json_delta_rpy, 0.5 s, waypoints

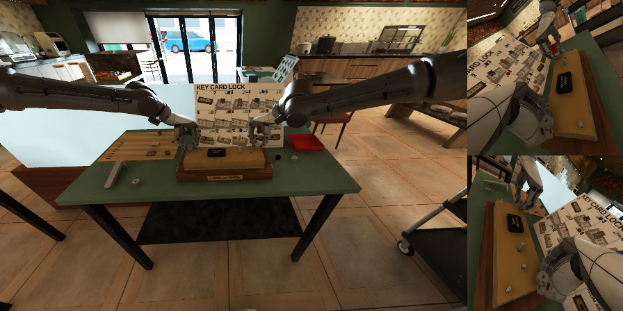R 658 -133 96, 0 -1 -100, 70 71 -1, 16, tips 16 33 134, 26 66 136, 7 65 135, -11 45 62. L 660 140 95, -1 1 -100, -52 85 1, 16, tips 16 -34 134, 26 -66 136, 6 -65 135, -11 -46 61. Base. Camera 141 -5 445, 79 -4 -62, -6 -100 0

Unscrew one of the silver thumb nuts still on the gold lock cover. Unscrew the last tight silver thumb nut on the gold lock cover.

{"right": {"position": {"x": 0.4, "y": -0.9, "z": -0.1}, "rotation": {"roll": 0.4, "pitch": 0.4, "yaw": 40.4}, "grip": 0.01, "thumb": {"thumb_x": 0.6, "thumb_y": 14.6, "thumb_z": -4.9}, "index": {"index_x": -1.9, "index_y": -10.8, "index_z": -3.9}, "middle": {"middle_x": -0.4, "middle_y": -8.8, "middle_z": -3.2}, "ring": {"ring_x": -1.0, "ring_y": 2.5, "ring_z": -2.2}}, "left": {"position": {"x": -0.1, "y": 0.1, "z": 0.2}, "rotation": {"roll": -0.3, "pitch": -0.5, "yaw": 40.2}, "grip": 0.01, "thumb": {"thumb_x": 0.0, "thumb_y": -14.9, "thumb_z": -4.8}, "index": {"index_x": -1.9, "index_y": 8.7, "index_z": -3.0}, "middle": {"middle_x": 0.2, "middle_y": 5.8, "middle_z": -2.5}, "ring": {"ring_x": 0.0, "ring_y": -0.7, "ring_z": -0.8}}}
